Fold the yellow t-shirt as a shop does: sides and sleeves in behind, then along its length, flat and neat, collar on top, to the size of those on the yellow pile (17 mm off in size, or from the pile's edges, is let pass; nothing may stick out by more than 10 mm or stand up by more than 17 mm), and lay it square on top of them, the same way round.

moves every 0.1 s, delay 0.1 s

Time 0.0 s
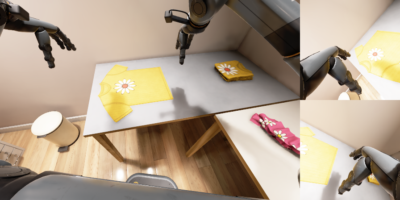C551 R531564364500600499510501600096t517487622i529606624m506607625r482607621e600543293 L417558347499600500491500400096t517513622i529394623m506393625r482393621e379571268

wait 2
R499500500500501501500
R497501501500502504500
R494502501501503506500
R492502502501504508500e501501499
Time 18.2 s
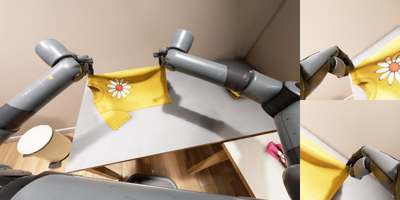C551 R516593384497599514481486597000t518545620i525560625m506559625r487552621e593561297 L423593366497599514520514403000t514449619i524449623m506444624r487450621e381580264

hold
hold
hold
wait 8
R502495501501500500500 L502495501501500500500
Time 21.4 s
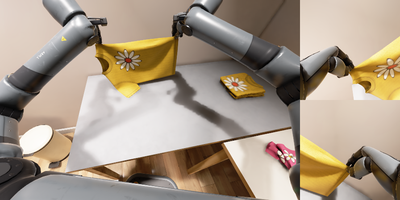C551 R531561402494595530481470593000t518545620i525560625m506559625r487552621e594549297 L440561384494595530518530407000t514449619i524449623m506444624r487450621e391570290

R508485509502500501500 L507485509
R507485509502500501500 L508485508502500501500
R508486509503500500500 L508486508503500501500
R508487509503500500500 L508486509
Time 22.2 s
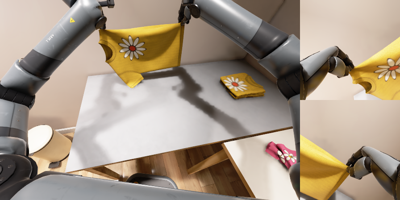C551 R538549410493593536482463591000t518545620i525560625m506559625r487552621e592545299 L446549392493593536518537409000t514449619i524449623m506444624r487450621e399564300

R508486509502500500500 L507487508
R508487509502500500500 L507487508502500500500
R507487508503500501500 L507487509503500500500
R507487508 L507487509
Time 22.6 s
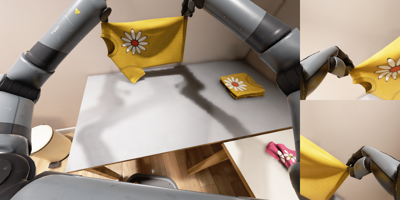C551 R541543414492592539482460590000t518545620i525560625m506559625r487552621e590543300 L449543396492592539518540410000t514449619i524449623m506444624r487450621e403561304

R507487508502501500500 L507487508502500500500
R507488508502501500500 L507487507503500501500
R506489508503500500500 L506489507
R504492505 L504493505
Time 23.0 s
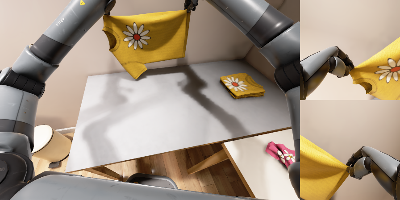C551 R544538418492591542483457589000t518545620i525560625m506559625r487552621e588541301 L452538400491590542518543411000t514449619i524449623m506444624r487450621e407559307

hold
hold
hold
hold
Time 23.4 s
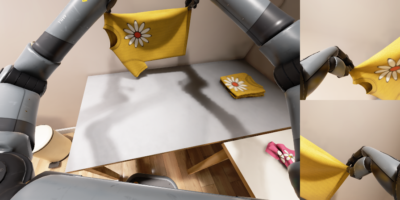C551 R544537419492590543482456588000t518545620i525560625m506559625r487552621e587540301 L453537401491590542518543412000t514449619i524449623m506444624r487450621e408558308

hold
hold
L500499499
hold
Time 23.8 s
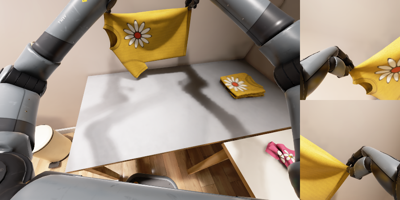C551 R544537419492590543483456588000t518545620i525560625m506559625r487552621e587540301 L453537401491590542518543412000t514449619i524449623m506444624r487450621e408558308

hold
hold
hold
hold
hold
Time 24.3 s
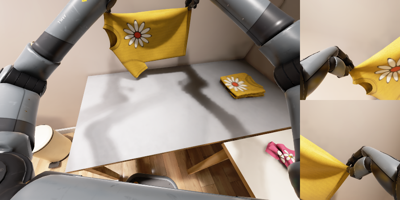C551 R544537419492590543483456588000t518545620i525560625m506559625r487552621e587540301 L453537401491590542518543412000t514449619i524449623m506444624r487450621e408558308

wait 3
L500500500
Re501496499 Le497497497
R500501500e503495499 L500501500e496496497
Re503494499 Le496495497
Re504494499 Le496495497
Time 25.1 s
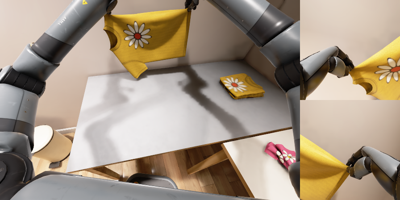C551 R544539419492590543483456588000t518545620i525560625m506559625r487552621e587541301 L453539401491590542517543412000t514449619i524449623m506444624r487450621e407558307

Re504493499 Le496494496
Re504492499 Le496493495
Re505491498 Le496492495
Re505490498 Le496491495
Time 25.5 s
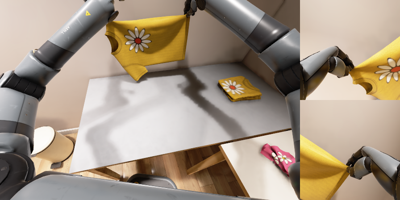C551 R544545419492590543483456588000t518545620i525560625m506559625r487552621e589544300 L453545401491590543517543412000t514449619i524449623m506444624r487450621e406562306

Re504491498 Le496490495
Re503491498 Le496489495
Re503490498 L500500500e496489495
Re503490498 Le496490495
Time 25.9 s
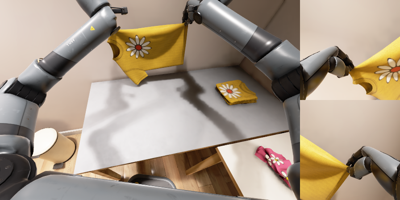C551 R544554419492590543483456588000t518545620i525560625m506559625r487552621e591549299 L453554401491590542517543412000t514449619i524449623m506444624r487450621e404566304

R500499499e502491499 Le497491495
Re501493499 L500499500e498493496
L500499500e499495498
Le499497499
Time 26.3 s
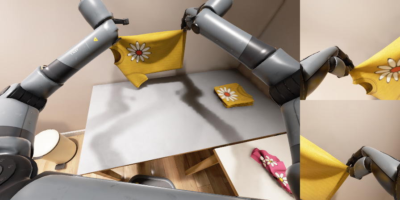C551 R544561419492590543483456588000t518545620i525560625m506559625r487552621e592552299 L453561401492590543517543412000t514449619i524449623m506444624r487450621e403569302

hold
hold
hold
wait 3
R500504500 L500505499
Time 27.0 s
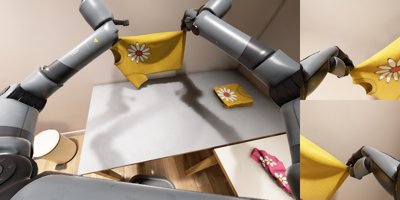C551 R544561419492590543482456588000t518545620i525560625m506559625r487552621e592552298 L453561401492590542517543412000t514449619i524449623m506444624r487450621e403569302

R500509498499500500500 L500510498
R501513494 L500513495
R503514489 L502514489
R505516477 L504517476
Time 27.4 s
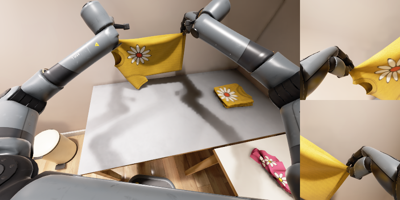C551 R544565418492590542482457589000t518545620i525560625m506559625r487552621e593554298 L453565400492590542517543412000t514449619i524449623m506444624r487450621e402571300

R507519465 L507519465
R508523459 L508522460
R508525459e529512470 L508525460e487512480
R507526464e524510472 L506527464e488510481
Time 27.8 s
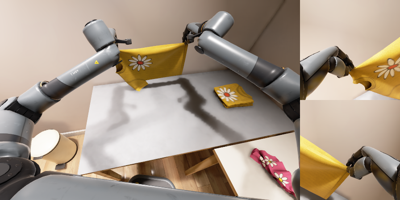C551 R547573405492590543483457588000t518545620i525560625m506559625r487552621e604560289 L455573387492590543517544412000t514449619i524449623m506444624r487450621e397577293

R505527469e519509475 L505527468
R505527472498500500500 L505526472498500500500
R505525473 L505525474497500500500
R505524474498500500500 L505525475
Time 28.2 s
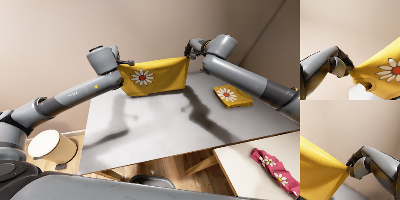C551 R550585391492590542483457589000t518545620i525560625m506559625r487552621e613565278 L458585372492590543517543412000t514449619i524449623m506444624r487450621e393582285

R505524476 L505524476
R505523478 L504523477
R503521480499499500500 L504521480499500500500
R502513488 L502513488
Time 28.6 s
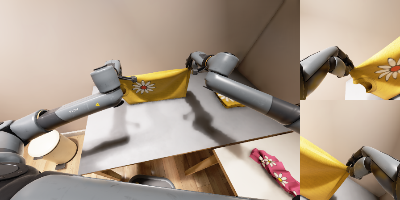C551 R552595380492591541483459589000t518545620i525560625m506559625r487552621e618569269 L460595362492591541517542411000t514449619i524449623m506444624r487450621e391586279

hold
R500500500
L500500501
hold
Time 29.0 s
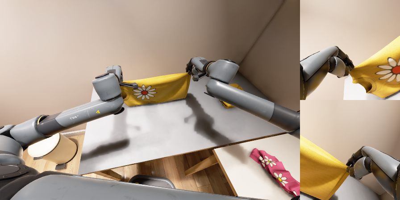C551 R553599377491591540482459590000t518545620i525560625m506559625r487552621e619570266 L461599359492591540517541411000t514449619i524449623m506444624r487450621e390588277

hold
hold
hold
hold
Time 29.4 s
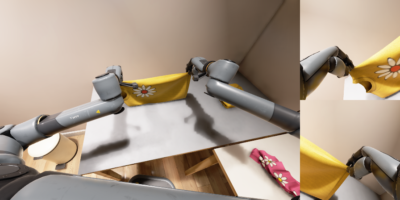C551 R552599377491591540482459590000t518545620i525560625m506559625r487552621e619570266 L461599359492591540517541410000t514449619i524449623m506444624r487450621e391588277

hold
hold
hold
hold
